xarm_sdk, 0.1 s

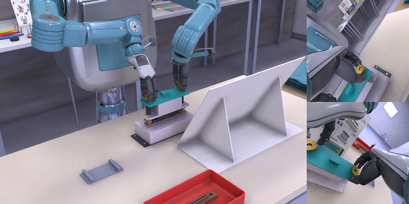R 420 -71 163, 0 0 -100, 98 -19 0, 35, tips 15 21 124, 24 72 126, 6 72 125. L 419 71 163, 0 0 -100, 93 -37 0, 37, tips 15 -20 124, 23 -72 126, 6 -72 125. Base. Camera 1405 -694 713, -75 49 -44, 56 83 -3
right.set_servo_cartesian([420.3, -70.7, 163.2, 179.8, -0.1, 79.1])
right.set_gripper_position(314)
right.move_thumb(14.6, 21.4, 124.4)
right.move_index(24.1, 72.0, 125.6)
right.move_middle(6.2, 71.7, 124.7)
left.set_servo_cartesian([418.5, 70.8, 163.2, 180.0, -0.2, 68.2])
left.set_gripper_position(330)
left.move_thumb(15.2, -19.7, 124.1)
left.move_index(23.5, -71.5, 125.5)
left.move_middle(6.2, -72.4, 125.4)
base.move(0.0, 0.0, 0.0)

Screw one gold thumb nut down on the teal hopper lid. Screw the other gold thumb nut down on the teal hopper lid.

right.set_servo_cartesian([421.7, -70.8, 163.2, 179.9, -0.1, 101.1])
right.set_gripper_position(343)
right.move_thumb(15.5, 19.2, 124.4)
right.move_index(24.0, 73.5, 125.5)
right.move_middle(6.2, 73.7, 125.7)
left.set_servo_cartesian([417.7, 70.2, 163.2, 180.0, -0.2, 90.2])
left.set_gripper_position(344)
left.move_thumb(14.8, -20.1, 124.1)
left.move_index(23.5, -73.5, 125.5)
left.move_middle(6.2, -74.8, 125.3)
base.move(-0.1, 0.0, 0.0)
